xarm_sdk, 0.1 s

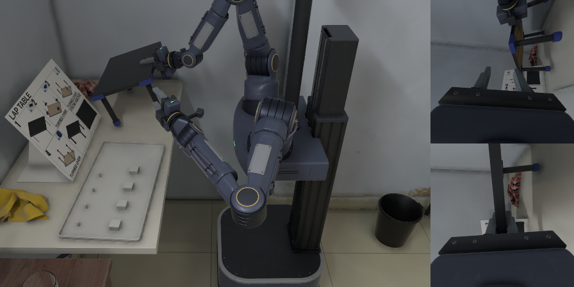R 534 -239 209, 89 -35 -29, -31 1 -95, 16. L 452 65 229, 55 -82 16, 11 -12 -99, 50. Base. Camera 265 1280 918, -1 -81 -59, -100 1 0
right.set_servo_cartesian([534.2, -239.4, 209.5, -107.2, -5.9, -109.8])
right.set_gripper_position(126)
left.set_servo_cartesian([452.4, 65.2, 229.0, -80.6, 1.6, -146.2])
left.set_gripper_position(389)
base.move(0.0, 0.0, 0.0)

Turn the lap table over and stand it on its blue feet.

right.set_servo_cartesian([524.6, -239.3, 190.2, -96.6, -2.4, -110.9])
right.set_gripper_position(3)
left.set_servo_cartesian([452.4, 65.6, 228.8, -80.6, 1.6, -146.2])
